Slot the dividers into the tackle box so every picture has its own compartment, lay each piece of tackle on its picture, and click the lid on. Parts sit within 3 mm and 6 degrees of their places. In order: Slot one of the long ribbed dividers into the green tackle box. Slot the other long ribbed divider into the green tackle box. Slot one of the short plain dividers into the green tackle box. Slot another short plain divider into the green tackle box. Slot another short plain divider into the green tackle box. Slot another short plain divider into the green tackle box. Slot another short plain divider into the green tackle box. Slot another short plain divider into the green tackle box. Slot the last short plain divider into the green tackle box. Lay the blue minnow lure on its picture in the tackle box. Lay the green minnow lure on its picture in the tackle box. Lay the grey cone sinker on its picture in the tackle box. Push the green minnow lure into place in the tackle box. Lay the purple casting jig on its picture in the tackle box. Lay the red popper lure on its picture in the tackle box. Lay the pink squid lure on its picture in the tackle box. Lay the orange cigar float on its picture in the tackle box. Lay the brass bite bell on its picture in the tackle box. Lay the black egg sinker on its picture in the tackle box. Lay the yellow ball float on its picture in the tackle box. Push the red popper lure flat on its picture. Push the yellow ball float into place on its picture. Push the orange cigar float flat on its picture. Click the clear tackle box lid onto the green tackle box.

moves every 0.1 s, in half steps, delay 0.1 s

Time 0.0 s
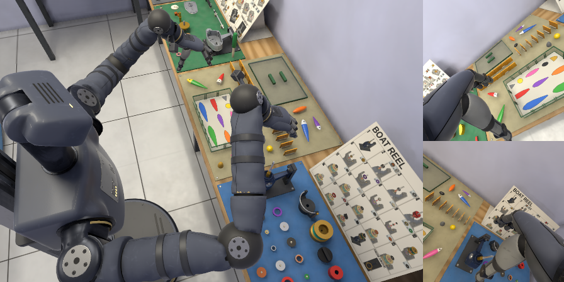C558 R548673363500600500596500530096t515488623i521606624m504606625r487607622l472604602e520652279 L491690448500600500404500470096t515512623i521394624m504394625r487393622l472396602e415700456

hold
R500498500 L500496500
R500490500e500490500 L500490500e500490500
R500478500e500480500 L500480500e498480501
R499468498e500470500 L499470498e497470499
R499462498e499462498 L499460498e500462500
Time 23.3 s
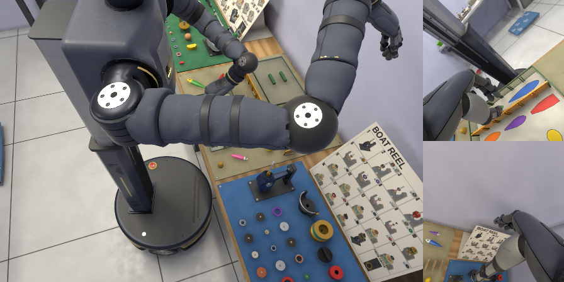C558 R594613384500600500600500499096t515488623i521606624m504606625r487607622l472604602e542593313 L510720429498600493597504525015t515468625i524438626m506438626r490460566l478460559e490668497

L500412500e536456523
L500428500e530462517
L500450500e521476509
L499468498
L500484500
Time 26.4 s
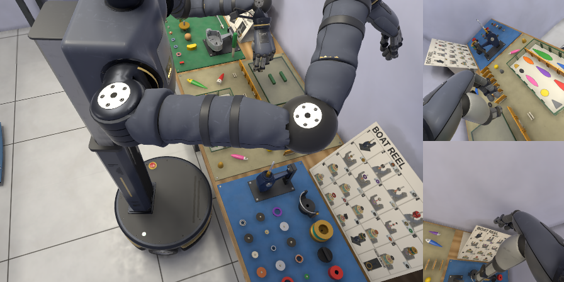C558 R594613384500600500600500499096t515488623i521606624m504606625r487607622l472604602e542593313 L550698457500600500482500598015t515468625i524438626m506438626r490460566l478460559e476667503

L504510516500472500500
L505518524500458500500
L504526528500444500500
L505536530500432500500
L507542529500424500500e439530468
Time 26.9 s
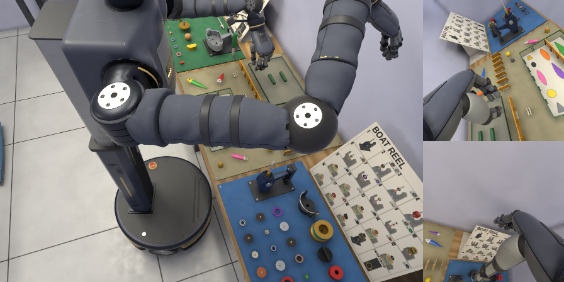C558 R594613384500600500600500499096t515488623i521606624m504606625r487607622l472604602e542593313 L551702463499600500448500585015t515468625i524438626m506438626r490460566l478460559e468668503

L506546528502422499500e442538454
L505546526502422499500e449542444
L505548524502422499500e457546433
L507550523502422499500e467550418
L506550521502422499500e476552404
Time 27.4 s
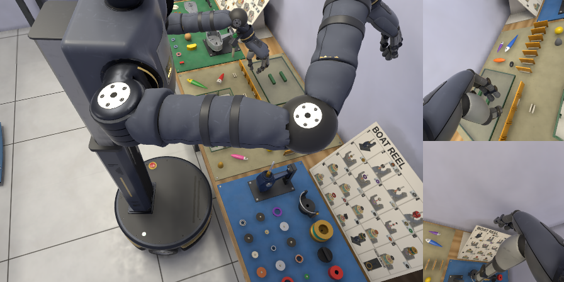C558 R594613384500600500600500499096t515488623i521606624m504606625r487607622l472604602e542593313 L553715470499600499405500530015t515468625i524438626m506438626r490460566l478460559e454678490

L505546518502428499500e487546402
L502540512502440499500e496538410
L504530509502454499500
L502520506500468500500
L501512504500482500500
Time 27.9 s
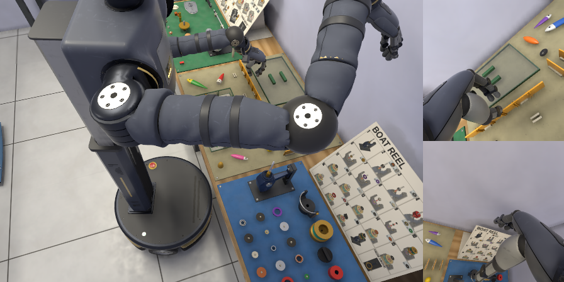C558 R594613384500600500600500499096t515488623i521606624m504606625r487607622l472604602e542593313 L554725474500600499403500475015t515468625i524438626m506438626r490460566l478460559e451689468

hold
hold
hold
L500512500503500501500
L500528500503498501500
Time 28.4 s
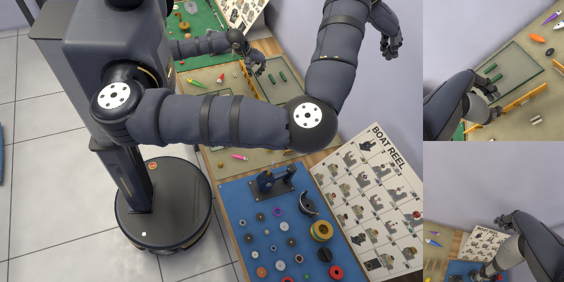C558 R594613384500600500600500499096t515488623i521606624m504606625r487607622l472604602e542593313 L554726475500600500405500470015t515468625i524438626m506438626r490460566l478460559e451690464

L498542501
L498550501
L498546501
L500536500
L500522500
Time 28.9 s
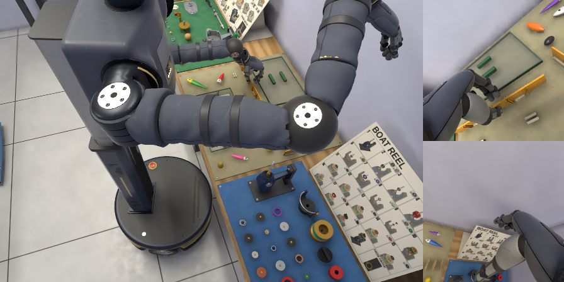C558 R594613384500600500600500499096t515488623i521606624m504606625r487607622l472604602e542593313 L554738475499600500405500469015t515468625i524438626m506438626r490460566l478460559e451690462

L499514498
hold
hold
hold
Lt500494500i500507500m500506500
hold
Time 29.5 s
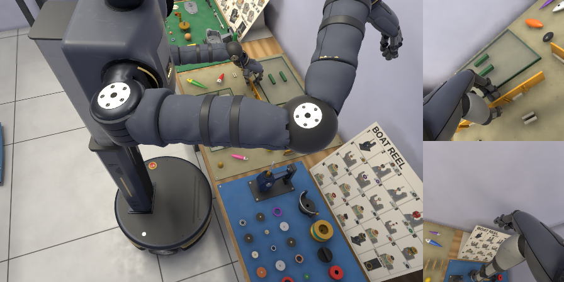C558 R594613384500600500600500499096t515488623i521606624m504606625r487607622l472604602e542593313 L554740475500600500405500469015t515468625i524438626m506438626r490460566l478460559e451690461

Li500507499m500506499
Lt500495500i500507499m500506499
Lt500495500m500506500
Lt500499500i500501500m500505500
L500498500t500494498i499502499m500501499
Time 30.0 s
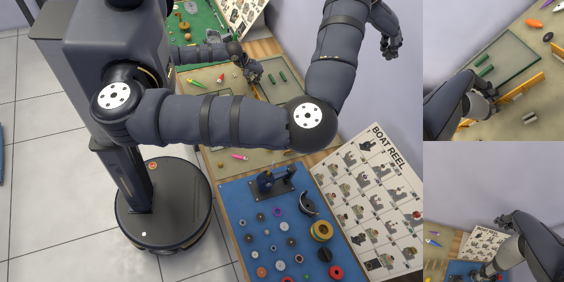C558 R594613384500600500600500499096t515488623i521606624m504606625r487607622l472604602e542593313 L554740475500600500405500469000t515462625i524447626m506447626r490460566l478460559e451690461

L500494500t501488495i498505498m500502497r500500497l501500498
L501482502t502483493i498507497m499504496
L501468502t502486495m499506497r500500497l501500497
L499448496t501486495i498509497m499507497r500500497
L494428489l501500498
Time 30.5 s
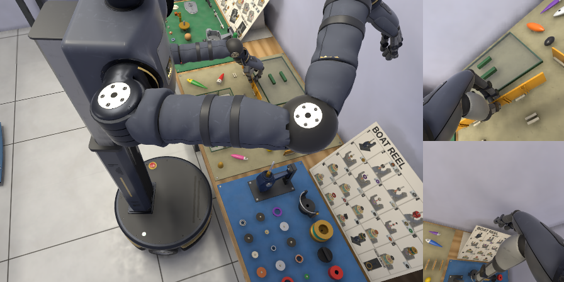C558 R594613384500600500600500499096t515488623i521606624m504606625r487607622l472604602e542593313 L554735475500600500405500469000t515460624i524447626m506446625r490460563l479460557e451690462

L479426463r500500497l500500498e486498497
L459446419502500499500e464494495
L442470387504500499500r500499497l500500498e449490496
L433488375e448486498
L433500375502500499500r500499497l500499498e456488495
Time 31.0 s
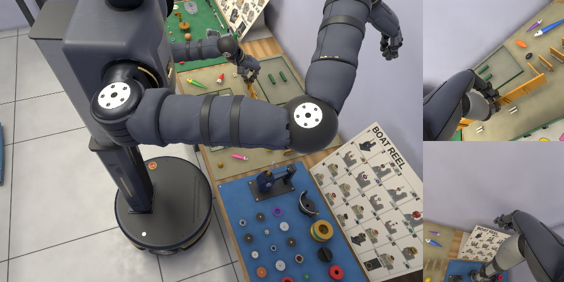C558 R594613384500600500600500499096t515488623i521606624m504606625r487607622l472604602e542593313 L544721456501600503405502469000t515460624i523448626m506447625r490460559l479460554e444689461

L436510377502502499500e465490492
L442518387e476494492
L450522403500500500500t502486495r500499499l500499499e491496499
L462524429500500500500e493498494
L477520455e498500494
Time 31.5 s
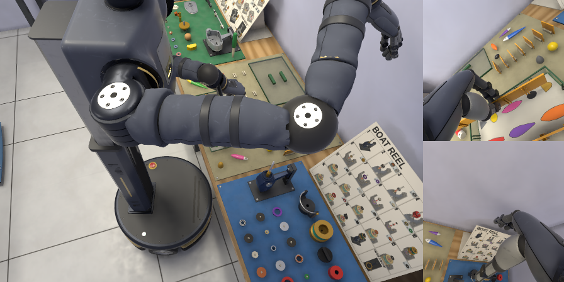C558 R594613384500600500600500499096t515488623i521606624m504606625r487607622l472604602e542593313 L528725426502600504405503470000t515460624i523448626m506447625r490459557l478459552e435686459

L486514475500502500500r500499499e503502501
Le504502505
L499500498
hold
hold
L501506502499494498500
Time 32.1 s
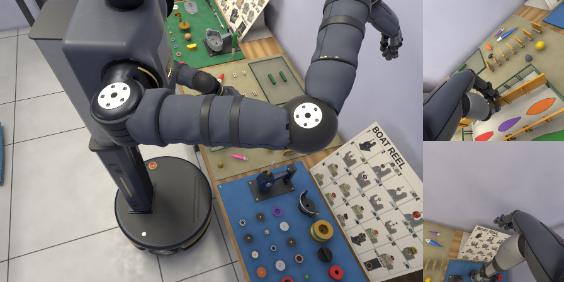C558 R594613384500600500600500499096t515488623i521606624m504606625r487607622l472604602e542593313 L527727423502600504405503470000t515460624i523448626m506447625r490458556l478458551e435687460

L501512502500490494500
L500516500500492496500
L500514500
L501512497
L501510497
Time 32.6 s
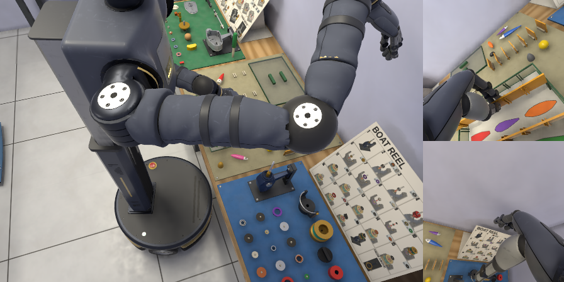C558 R594613384500600500600500499096t515488623i521606624m504606625r487607622l472604602e542593313 L527730423504600504406506465000t515460624i523448626m506447625r490458556l478458551e434686458

L499510498
L499508498497500499500
L498508501495500498500
L499508503495500498500
hold
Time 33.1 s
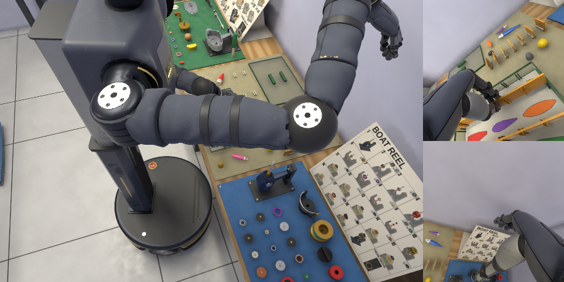C558 R594613384500600500600500499096t515488623i521606624m504606625r487607622l472604602e542593313 L527732422505600503406506465000t515460624i523448626m506446625r490458556l478458551e434686458

hold
L500500500
hold
L500502500
L500510500
L500518500498500501500
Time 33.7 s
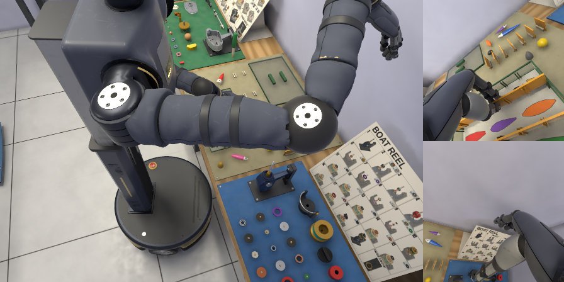C558 R594613384500600500600500499096t515488623i521606624m504606625r487607622l472604602e542593313 L527734423506600502406506465000t515460624i523448626m506446625r490458556l478458551e433686459

L500524500
L500526500
L500520500
L500512500e505498507
hold
